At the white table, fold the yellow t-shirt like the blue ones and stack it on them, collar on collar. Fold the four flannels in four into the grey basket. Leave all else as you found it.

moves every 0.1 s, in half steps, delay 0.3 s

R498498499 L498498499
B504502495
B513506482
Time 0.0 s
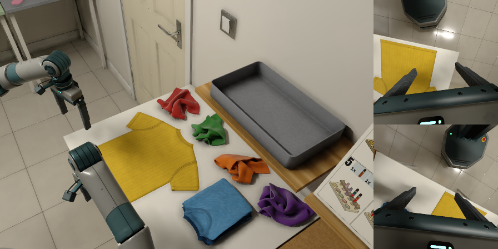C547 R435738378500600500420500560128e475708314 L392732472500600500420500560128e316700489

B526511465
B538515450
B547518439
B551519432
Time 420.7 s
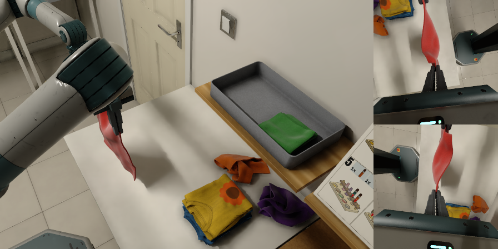C547 R444702430500600500584500554004e461588360 L417709472514597480414501448005e340642537

hold
hold
hold
hold
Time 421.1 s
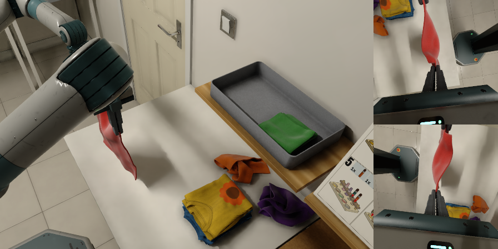C547 R444702430500600500584500554004e461588360 L417709472514597480414501448005e341642537

hold
R501500496 L498500499
R501502496 L496502501
R502504493 L495504503
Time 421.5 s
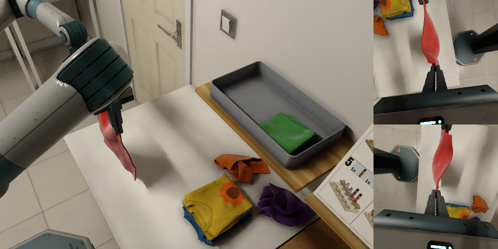C547 R444702430500600500584500554004e461588360 L417709472514597480414501448005e341642537

R504506491 L493504504
R504506491 L493506504501500502500
R506508490e518522491 L493506506
R506508490e524528487 L493506506
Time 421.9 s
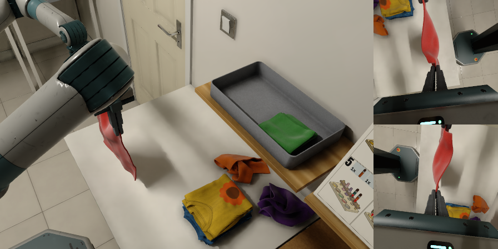C547 R445703429500600500584500554004e461589360 L416710472514597480414501448005e340642537

R505508488501500502500e527532484 L493506506
R504506491e520524488 L495506503
R504504491 L494504502
R500502494 L496502501
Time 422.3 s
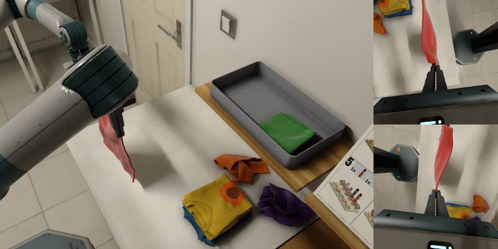C547 R445704428500600500584500554004e464592358 L416711474513597480414501448005e339643538

hold
hold
hold
hold
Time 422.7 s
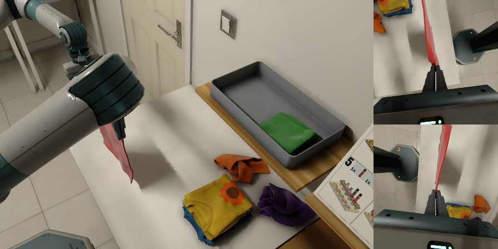C547 R446705427500600500584500554004e465593356 L415712474513597480414500448005e338643538

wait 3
R499510498 L499510496
R500522500 L501524498
R502534499 L501536498e504516501
R505540503e519538516 L504540501e506516498
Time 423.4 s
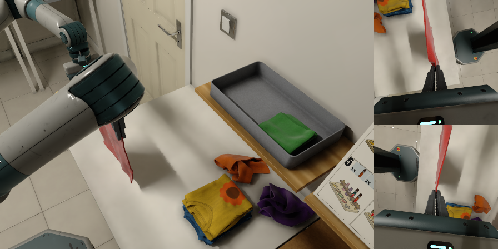C547 R446705427500600500584500554004e465594357 L415712474513597480414501448005e338644538

R507542502e527550509 L506542500
R510542506501500498500e527554509 L509544504
R519540509e522548513 L517542508
R527538516e515542519 L525540514
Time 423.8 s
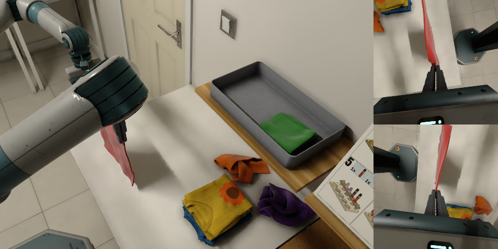C547 R447712428499600500584501554004e468598359 L416719475513597480414500449005e339646538

R535540522e514542521 L533540522
R542538526e514546521 L542540526
R545540529e513546524 L547540529
R547542529e513546524 L547542529
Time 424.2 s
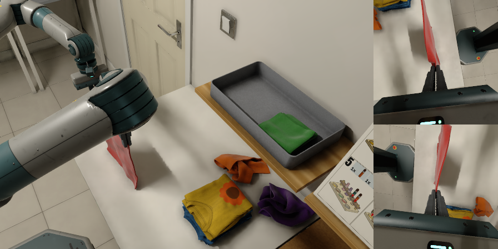C547 R451719431500600500584500554004e471605361 L420727478512597480414500449005e341650537

R547542529 L548544531
R545544529e517562518 L548544531501498498500
R547544529e520574513 L548546531
R547544529 L548544531
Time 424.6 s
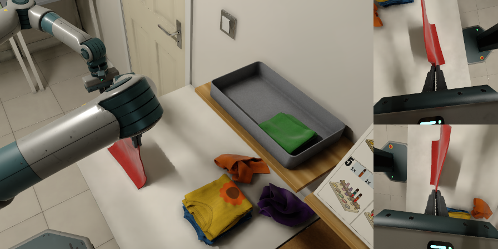C547 R458726435500600500584500554004e473613365 L428733482512597479414500449005e345654536

R549544528 L548544531
R547544529 L548544531
R545544529 L548544531
R545544529 L547544529501500498500
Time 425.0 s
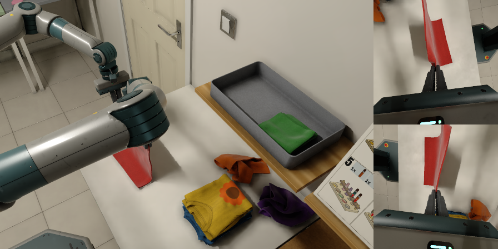C547 R468734441500600500584500554004e476623367 L437742488513597480415500448005e350659534

R543542528503500497500 L545542529503500497500
R542542526503500495500 L543542528503500495500
R540540525 L540540526
R537538523503500495500 L540538525503500495500e534520480
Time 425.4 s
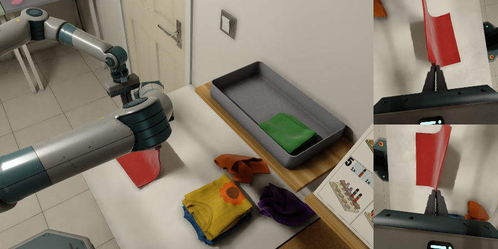C547 R474741446500600500584500554004e476631371 L444749493513597480414501448005e356664531

R535536522 L537536523e534522479
R532534520503500495500 L535534522505500497500e532520479
R530532519503500497500 L532530518503500497500e528524480
R527530517503500497500 L527528517503500497500e526524481
